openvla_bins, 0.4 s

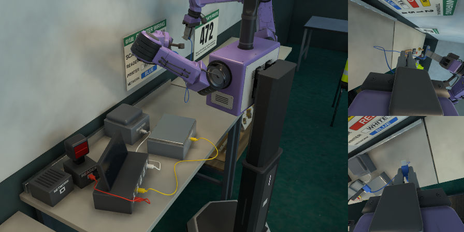R 73 -435 1865, -25 80 55, 65 -28 70, 16. L -30 -337 1739, 15 4 99, 32 -95 -1, 7. Base. Camera 992, 1 -85 -52

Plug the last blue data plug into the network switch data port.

123 107 121 149 135 134 1 139 105 122 146 140 137 0 128 128 128
